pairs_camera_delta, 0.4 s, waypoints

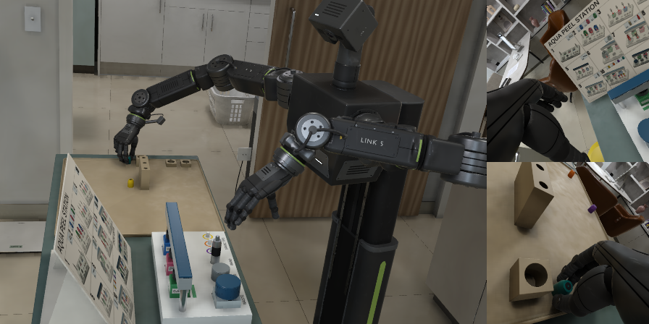R -385 -10 2001, -11 91 39, -46 30 -84, 14, tips 13 25 105, 20 52 106, 6 51 106, -8 34 55, -18 33 50. L 18 106 1153, -11 91 39, 91 -7 41, 81, tips 13 10 103, 18 -89 104, 3 -90 105, -11 -90 102, -24 -88 86. Base. Camera 836, 11 -91 -39

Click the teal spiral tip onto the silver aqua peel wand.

R: position x=+1 y=-9 z=-3 rotation rx=+0.0 ry=+0.0 rz=+0.1 grip=-14 thumb thumb_x=+1 thumb_y=+6 thumb_z=-3 index index_x=-1 index_y=-7 index_z=-3 middle middle_x=-1 middle_y=-3 middle_z=-2 ring ring_x=+0 ring_y=+0 ring_z=-3 little little_x=+1 little_y=+0 little_z=-3 | L: position x=+1 y=+0 z=+0 rotation rx=+0.1 ry=+0.0 rz=+0.1 | base forward=+0 left=+0 turn_left=+0.0
